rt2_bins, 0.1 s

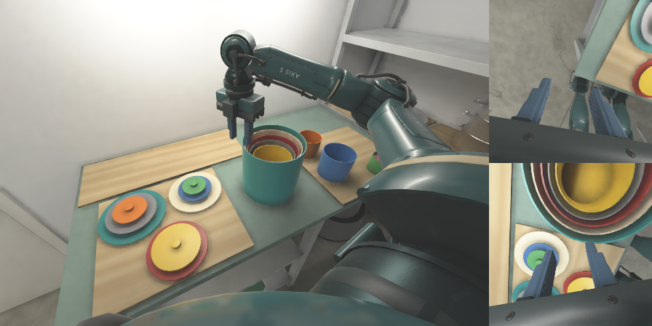R 466 -292 223, 0 0 -100, -95 -31 0, 39. L 420 274 282, 0 0 -100, 0 -100 0, 50. Base. Head -35 42. Camera 98 -48 527, 61 -43 -67, -57 -82 0

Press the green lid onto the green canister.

0 136 139 122 128 128 131 164 128 128 128 128 128 128 138 128 128 128 128 128
